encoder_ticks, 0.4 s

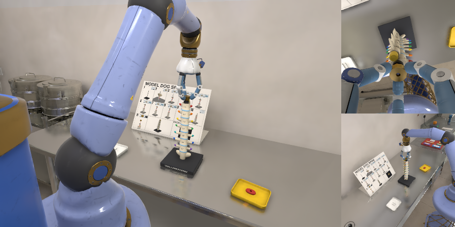R joints 38 26 25 76 -11 80 142, 525 -181 307, 0 0 -100, -91 -42 0, 23, tips 0 -20 147, 18 10 146, -17 10 147. Torso joints 530. Base. Camera -270 -190 525, 93 8 -35, 10 -99 4
2480,2347,2331,2908,1925,2962,3659,23,0,-20,147,18,10,146,-17,10,147,530,0,0,2048

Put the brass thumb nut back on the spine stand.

2480,2347,2332,2910,1925,2962,3656,41,0,-29,146,25,15,146,-25,14,146,530,0,0,2048
